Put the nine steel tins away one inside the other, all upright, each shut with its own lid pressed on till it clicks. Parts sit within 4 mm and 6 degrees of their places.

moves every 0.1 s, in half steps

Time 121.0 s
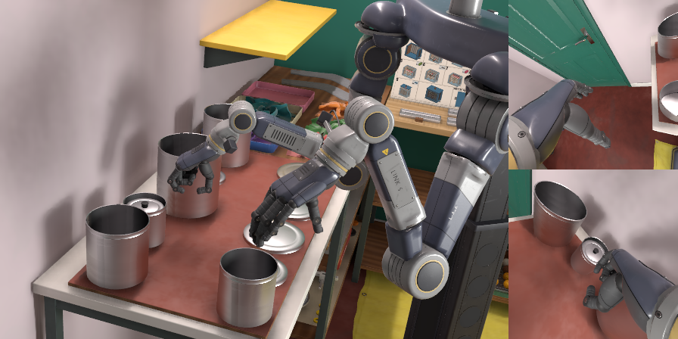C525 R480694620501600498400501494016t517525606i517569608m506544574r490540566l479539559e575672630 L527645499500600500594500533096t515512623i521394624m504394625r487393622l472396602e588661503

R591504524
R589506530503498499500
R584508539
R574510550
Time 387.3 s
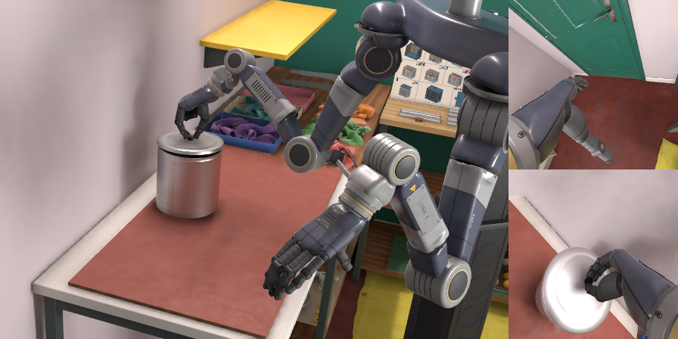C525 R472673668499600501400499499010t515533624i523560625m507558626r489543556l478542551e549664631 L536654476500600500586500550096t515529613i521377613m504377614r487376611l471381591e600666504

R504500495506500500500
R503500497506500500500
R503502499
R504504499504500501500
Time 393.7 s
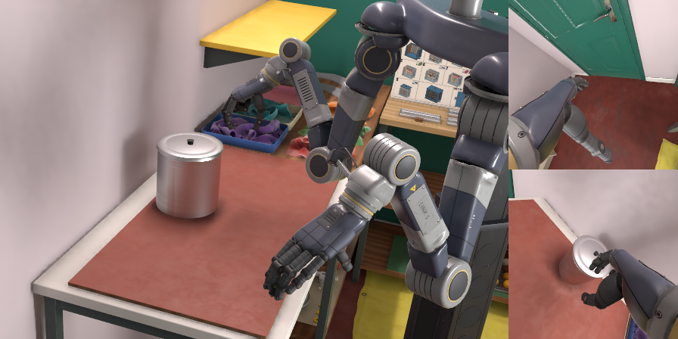C525 R509662663499600501400499500052t515513624i524580626m506580625r490541566l479539559e564670629 L536654476500600500586500550096t515529613i521377613m504377614r487376611l471381591e600666504

R564502493t500481501i500523500m500523500
R551504493t501483499m500520499
R536504494t500487498m500512499
R525502496t500493498i500504499
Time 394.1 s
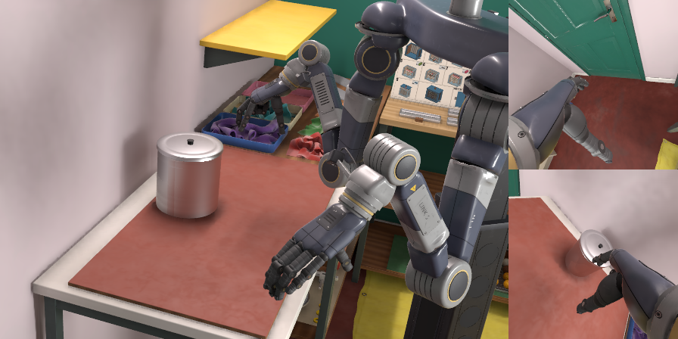C525 R520662662500600501400500499096t515492624i524602626m506605625r490540566l479539559e572672627 L536654476500600500586500550096t515529613i521377613m504377614r487376611l471381591e600666504

R513502498
R507502498
hold
hold
R503500499
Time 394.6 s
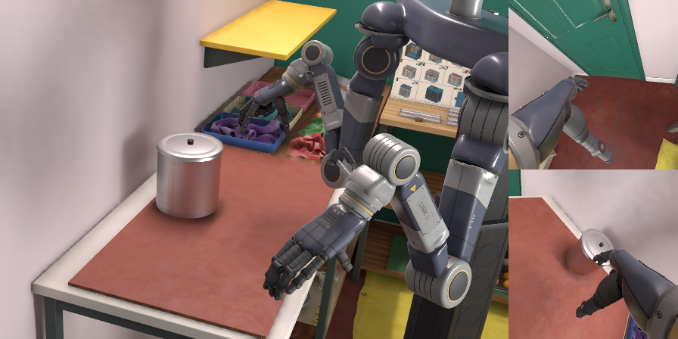C525 R521662662500600501400500499096t515488623i524606624m506606625r490540566l479539559e572672627 L536654476500600500586500550096t515529613i521377613m504377614r487376611l471381591e600666504

hold
hold
hold
hold
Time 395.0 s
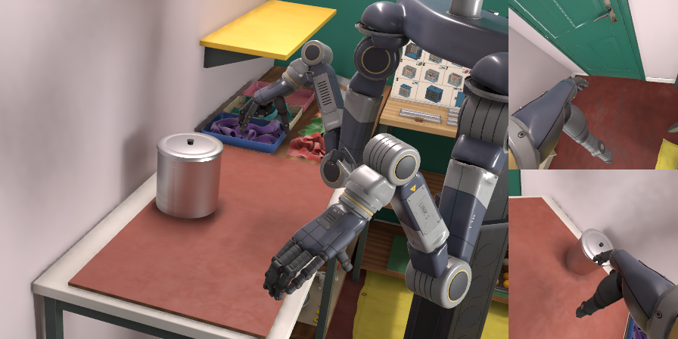C525 R521662662500600501400500499096t515488623i524606624m506606625r490540566l479539559e572672627 L536654476500600500586500550096t515529613i521377613m504377614r487376611l471381591e600666504

hold
hold
hold
hold
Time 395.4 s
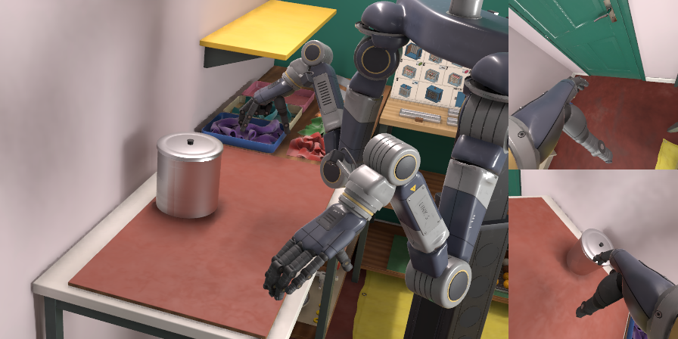C525 R521662662500600501400500499096t515488623i524606624m506606625r490540566l479539559e572672627 L536654476500600500586500550096t515529613i521377613m504377614r487376611l471381591e600666504

done
